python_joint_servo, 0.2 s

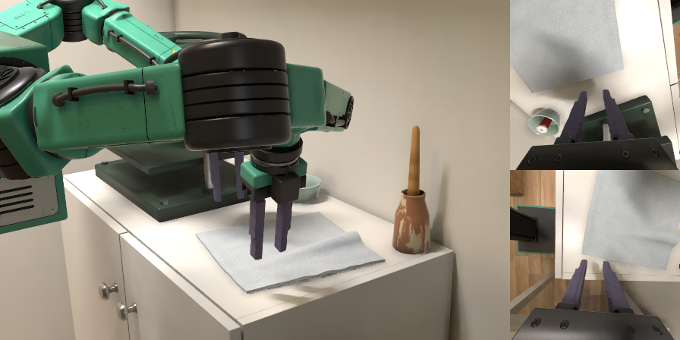R joints 116 64 -126 111 -75 63 -48, 396 -147 875, 6 24 -97, 100 -4 5, 29. L joints 112 31 -119 110 95 -73 142, 475 105 866, 9 12 -99, -93 38 -4, 29. Torso joints 693. Camera -78 -894 1272, 50 81 -31, 85 -53 -3
right.servo_j([2.030, 1.109, -2.191, 1.937, -1.305, 1.105, -0.842])
right.gripper.move(0.029)
left.servo_j([1.958, 0.542, -2.085, 1.919, 1.658, -1.268, 2.480])
left.gripper.move(0.029)
torso.move(0.693)

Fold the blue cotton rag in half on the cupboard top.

right.servo_j([1.997, 1.113, -2.204, 1.970, -1.310, 1.029, -0.728])
left.servo_j([1.966, 0.587, -2.077, 2.031, 1.700, -1.253, 2.678])
